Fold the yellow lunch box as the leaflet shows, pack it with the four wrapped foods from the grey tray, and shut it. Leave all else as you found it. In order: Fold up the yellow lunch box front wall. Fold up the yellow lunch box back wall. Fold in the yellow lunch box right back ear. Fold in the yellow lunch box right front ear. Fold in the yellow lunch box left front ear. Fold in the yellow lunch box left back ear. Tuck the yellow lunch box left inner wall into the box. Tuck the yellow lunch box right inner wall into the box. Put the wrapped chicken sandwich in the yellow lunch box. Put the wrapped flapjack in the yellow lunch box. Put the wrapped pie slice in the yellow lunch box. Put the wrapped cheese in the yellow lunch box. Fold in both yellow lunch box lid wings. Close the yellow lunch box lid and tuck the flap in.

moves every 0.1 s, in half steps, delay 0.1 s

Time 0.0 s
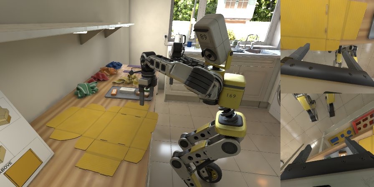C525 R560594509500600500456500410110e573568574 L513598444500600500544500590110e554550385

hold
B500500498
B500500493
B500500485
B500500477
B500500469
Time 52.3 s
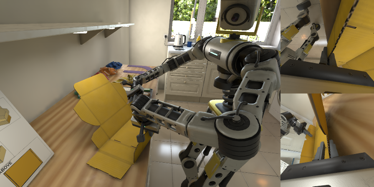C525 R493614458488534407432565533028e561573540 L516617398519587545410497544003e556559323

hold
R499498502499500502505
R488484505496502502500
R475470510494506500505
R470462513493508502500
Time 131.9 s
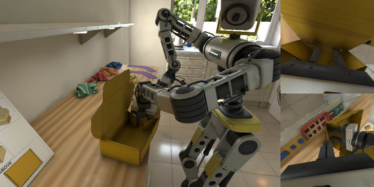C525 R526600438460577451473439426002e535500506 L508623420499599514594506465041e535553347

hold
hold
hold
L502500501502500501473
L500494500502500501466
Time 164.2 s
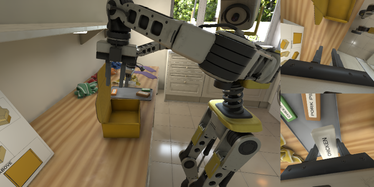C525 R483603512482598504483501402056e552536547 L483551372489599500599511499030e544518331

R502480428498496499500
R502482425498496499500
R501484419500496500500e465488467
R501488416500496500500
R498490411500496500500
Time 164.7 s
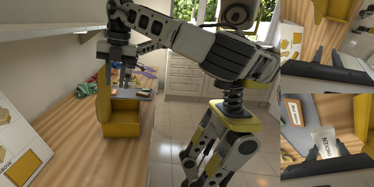C525 R483599491483598503486501401056e544534539 L483551372489599500599511499030e544518331

R498492408500494500500
R499492406
R501494408499496502500
R499498409499494502500
R499502409500494500500
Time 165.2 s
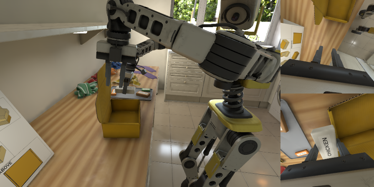C525 R483597466482598502491500400056e533534524 L483551372489599500599511499030e544518331

R501500411500496500500
R501500411500496500500
R500500415499496502500
R500504418499496502500
R502504425500496500500
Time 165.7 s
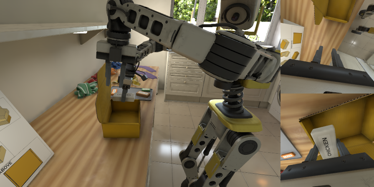C525 R483598440482598501495501400056e526535504 L483551372489599500599511499030e544518331

R505504430500494500500
R505506436
R502506440499496502500
R499506446
R499504452500496500500
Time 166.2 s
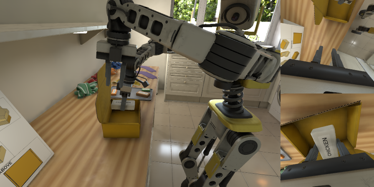C525 R483600425482598501498500400056e525537489 L483551372489599500599511499030e544518331

R500504460
R501502469
R500504476499498502500
R499508480
R499508486
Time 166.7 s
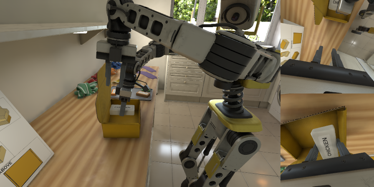C525 R483601416482598500501500400056e525538480 L483551372489599500599511499030e544518331

R499506492
hold
hold
hold
R500532500
R500564500
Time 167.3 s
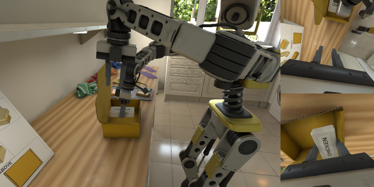C525 R483603415482598500501500400056e526540479 L483551372489599500599511499030e544518331

R500574500
R500562500
R500552500500500500500
R501542498
R501528498
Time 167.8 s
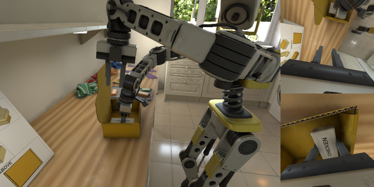C525 R483621415482598500501500400056e527549476 L483551372489599500599511499030e544518331

R500516500
R500506500
R500502500500500500514
R500500500500500500508
hold
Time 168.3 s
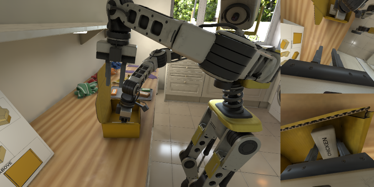C525 R483623415482598500501500400070e528550475 L483551372489599500599511499030e544518331

hold
hold
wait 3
R502470501
R500440503
R498430506
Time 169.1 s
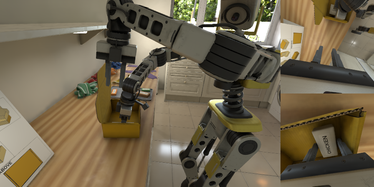C525 R483617415482598500501500400064e527546477 L483551372489599500599511499030e544518331

R499438507
R499446510
R498452514
R496460520
R493468529
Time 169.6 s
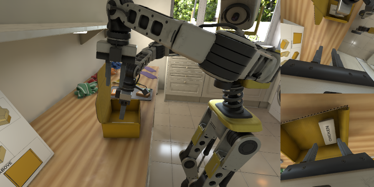C525 R483602419482598500501500400064e525538483 L483551372489599500599511499030e544518331

R491474537
R489478546
R487482555
R487484560500500500505
R486486568
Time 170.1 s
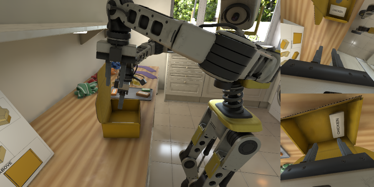C525 R480597432482598500501500400065e525535495 L483551372489599500599511499030e544518331

R485490575500500503500
R483496581
R482502585502500501505
R482504588502500501500
R481502589500500503506
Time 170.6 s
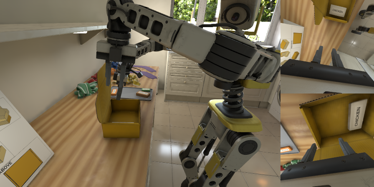C525 R475596454480598500501501400074e528534512 L483551372489599500599511499030e544518331

R477502594
R474504597500500503506
R473506601
R475506602500500503506
R473508601
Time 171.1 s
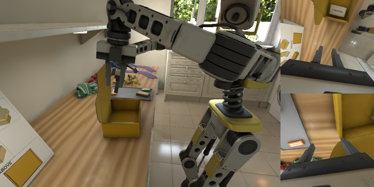C525 R469597481477597500501500400092e535535528 L483551372489599500599511499030e544518331

R473510595500500503505
R477512591
R481512589500500503504
R483510583
R483510575500500503500
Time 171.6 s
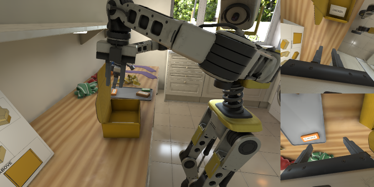C525 R462600508475597500501500400101e541537536 L483551372489599500599511499030e544518331

R485512566
R488514559
R489514549502500501500
R490516539500500503505
R492520527
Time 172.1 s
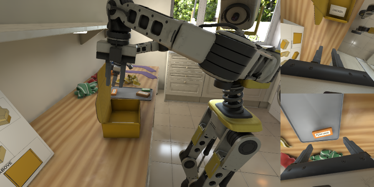C525 R459603520474597500502500400106e543540538 L483551372489599500599511499030e544518331

R496520517502500501497
R499512507
hold
R500500500
hold
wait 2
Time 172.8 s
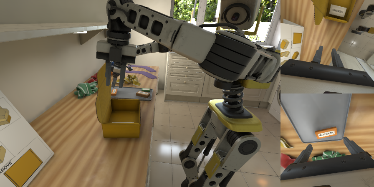C525 R459606523474596500501501400103e543541537 L483551372489599500599511499030e544518331

R502532501
R506562502
R506570502
R503556503e495518490
R503540500
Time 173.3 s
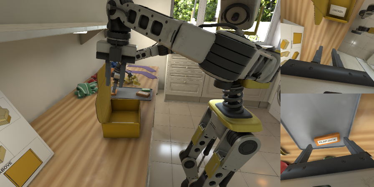C525 R460620523474596500502501400103e542546536 L483551372489599500599511499030e544518331

R500524500
R500512500
R500504500
hold
R500500500500500500496
hold
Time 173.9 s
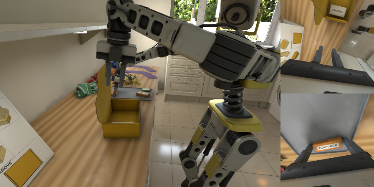C525 R460623523474596500502501400103e542547535 L483551372489599500599511499030e544518331

R500500500498500499496
hold
R500500500500500500496
hold
R500500500500500500496
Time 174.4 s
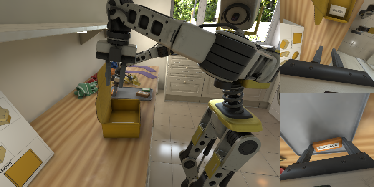C525 R460623523474597500501500400092e542548535 L483551372489599500599511499030e544518331

hold
R500498500500500500496
hold
R500500500
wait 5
R501484498
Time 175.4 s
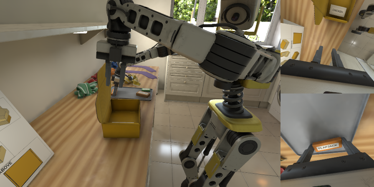C525 R460623523474597500502500400089e542547535 L483551372489599500599511499030e544518331

R504466495
R508448491
R514436483
R519432475
R524434463
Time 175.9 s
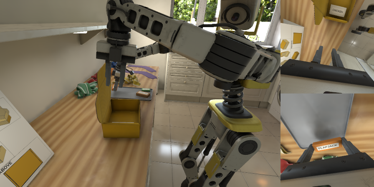C525 R463609520474596500501500400089e545541540 L483551372489599500599511499030e544518331

R529446451
R534458442
R538470438
R538476438
R537484434
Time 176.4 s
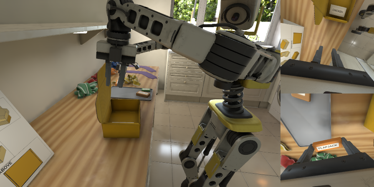C525 R472598504474596500501501400089e547535542 L483551372489599500599511499030e544518331

R533490428
R529496424
R526498422e476492476
R520500422
R513498424
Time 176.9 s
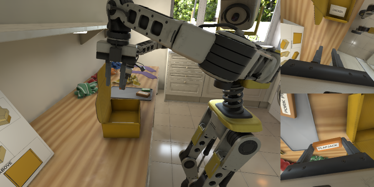C525 R480596482474597500501500400089e542534537 L483551372489599500599511499030e544518331

R506500423
R501502419
R499504419
R497504418
R493504417
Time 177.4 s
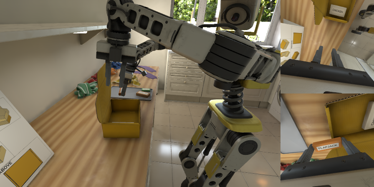C525 R480597462474597500501500400089e532535523 L483551372489599500599511499030e544518331

R487504417
R479508423
R471516433
R472538449
R478560468
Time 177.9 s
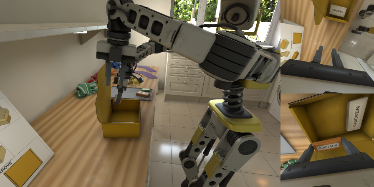C525 R474603442474597500501500400089e526538504 L483551372489599500599511499030e544518331

R485572487
R491570498
R497562500
R501552498
R503538500
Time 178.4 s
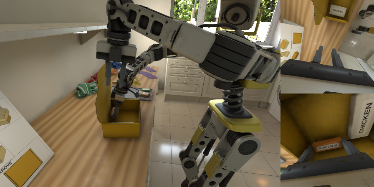C525 R472619441474597500502500400089e526547498 L483551372489599500599511499030e544518331

R501524498
R500512500
R500504500500502500514
R500500500500502500512
hold
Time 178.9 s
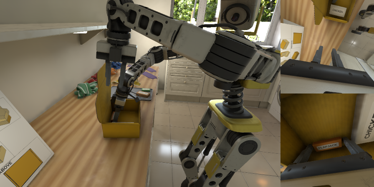C525 R472623441474597500501500400101e527549497 L483551372489599500599511499030e544518331

hold
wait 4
R500484500
R501466498
R504446498
R507434501
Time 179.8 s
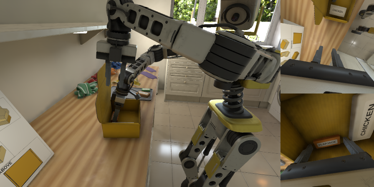C525 R473616441474597500501500400101e526546499 L483551372489599500599511499030e544518331

R508426507
R509428514
R519440530
R530456548501504498500
R536476563500508497500
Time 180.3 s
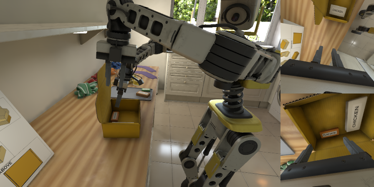C525 R477599447474597501500501400101e527536509 L483551372489599500599511499030e544518331

R535490570500510497497
R533500571498512496507
R536504568500516494506
R537506570500518494506
R538506573500518494506
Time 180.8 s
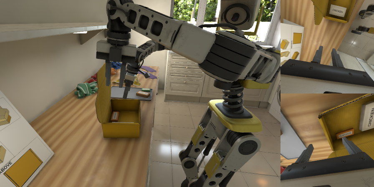C525 R488598468478597503485499401092e535535527 L483551372489599500599511499030e544518331

R538506573500520494506
R536506568500520494506e538492554
R533506569500520494506
R532506570500520494506
R536510571500518494506
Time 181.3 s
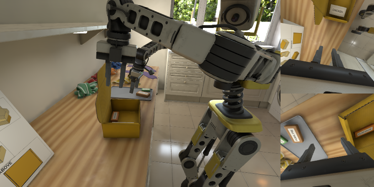C525 R497600485483598505469500405084e546535542 L483551372489599500599511499030e544518331

R542514571500516494506
R542514571498516496506
R540514570500514497506
R537514564500508497506
R531514559500504497506
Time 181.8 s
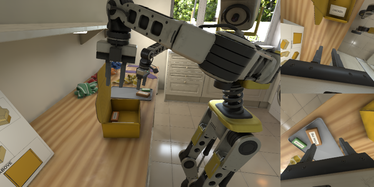C525 R508604506487599506456500410072e562536554 L483551372489599500599511499030e544518331

R522516551501504498506
R513518543500502500500
R506516532
R502512523
R501506511
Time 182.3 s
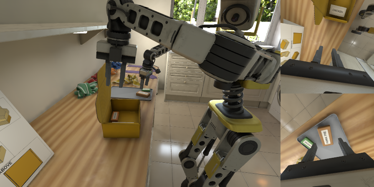C525 R511607515487599506455500410070e570537558 L483551372489599500599511499030e544518331

hold
hold
hold
R500532500
R500562500
R500566500
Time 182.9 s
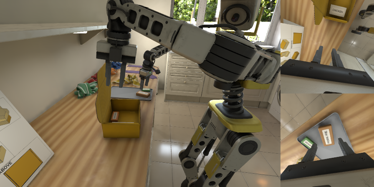C525 R511614515487599506456500410070e569539558 L483551372489599500599511499030e544518331

R498550499e485508493
R500536500
R499522502
R500512500
hold
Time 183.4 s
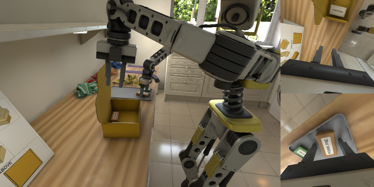C525 R511623515487599506455500410070e567541556 L483551372489599500599511499030e544518331

hold
R500500500500500500495
hold
R500500500500500500495
hold
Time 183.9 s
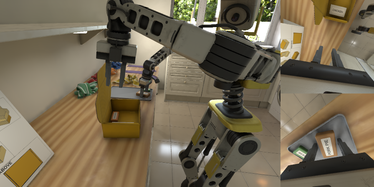C525 R511623515487599506455500410062e567541556 L483551372489599500599511499030e544518331

R500500500500500500495
hold
R500500500500500500495
hold
R500500500500500500495
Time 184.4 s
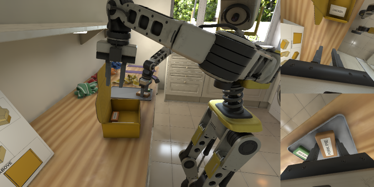C525 R511623515487599506456500410052e567541556 L483551372489599500599511499030e544518331

hold
R500500500500500500495
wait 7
R500484500
R500468500
R500450494
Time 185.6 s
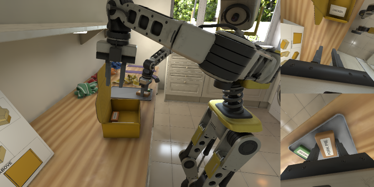C525 R511620515487599506455500410050e568540557 L483551372489599500599511499030e544518331

R496440486
R490436478
R485438471500498500500
R484448460501494498500
R483458446501490498500
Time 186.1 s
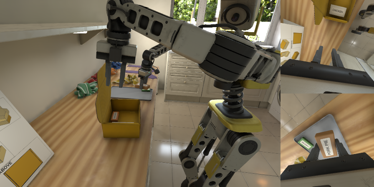C525 R508603507487599506458501409050e565536555 L483551372489599500599511499030e544518331

R480470438500486500500
R480480435500484500500
R480486435500484500500e449490467
R477486435499482502500
R477488435499480502500
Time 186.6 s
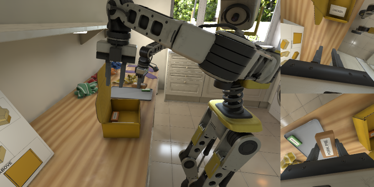C525 R503598491486599505471500404050e551534547 L483551372489599500599511499030e544518331

R478492433500480500500
R478494431500480500500
R478496428500480500500
R481496428500480500500
R482496426499482502500
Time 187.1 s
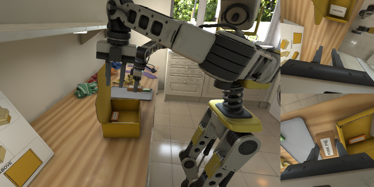C525 R497597472486599502490501401050e539534533 L483551372489599500599511499030e544518331

R485498426499486502500
R488500426500488500500
R485502426500490500500e467496437
R485504426499494502500
R485506429499496502500
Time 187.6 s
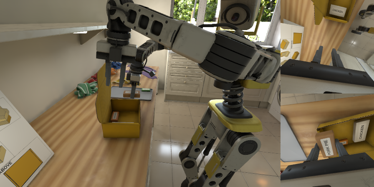C525 R493597451486599500500500400050e530534517 L483551372489599500599511499030e544518331

R488512431
R490522435
R490536444
R493550459
R495560475
